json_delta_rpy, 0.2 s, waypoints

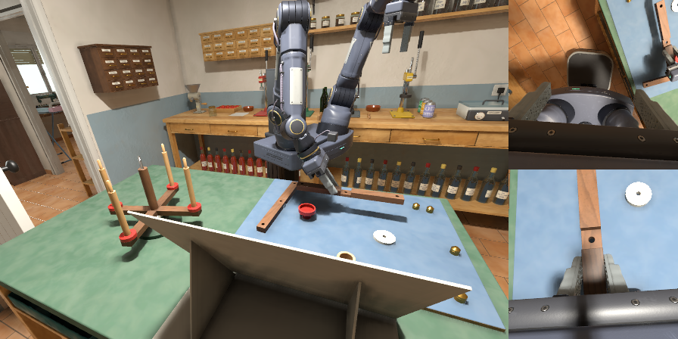R 397 -319 90, 50 28 -82, 49 -87 0, 27. L 377 -8 469, 0 0 -100, 0 -100 0, 110. Base. Camera 766 -880 459, -74 53 -42, 61 79 -7

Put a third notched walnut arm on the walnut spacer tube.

{"right": {"position": {"x": -25.6, "y": -29.4, "z": 34.1}, "rotation": {"roll": 0.0, "pitch": 0.1, "yaw": -2.0}, "grip": 0.00}, "left": {"position": {"x": 0.3, "y": 0.0, "z": -0.1}}}
